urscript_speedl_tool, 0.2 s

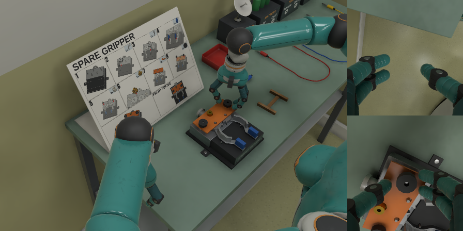R 195 830 790, 0 100 0, 96 0 -28, 35, tips 0 -26 145, 12 26 147, -12 25 147. L -58 776 425, 0 100 0, 84 0 -54, 40, tips 0 29 145, 12 -28 147, -12 -28 146. Base. Camera 915, 2 75 66, 100 -3 0

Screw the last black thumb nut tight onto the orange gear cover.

speedl(in_tool([-0.005, -0.003, 0.001, -0.01, 0.00, -1.15]), a=5) # right
rq_move(184) # right
set_thumb([0.000, 0.000, 0.000]) # right
set_index([0.000, 0.000, 0.000]) # right
set_middle([0.000, 0.000, 0.000]) # right
speedl(in_tool([0.000, 0.000, 0.000, 0.00, 0.00, 0.00]), a=5) # left
rq_move(173) # left
set_thumb([0.000, 0.000, 0.000]) # left
set_index([0.000, 0.000, 0.000]) # left
set_middle([0.000, 0.000, 0.000]) # left
set_base([0.000, 0.000, 0.00])
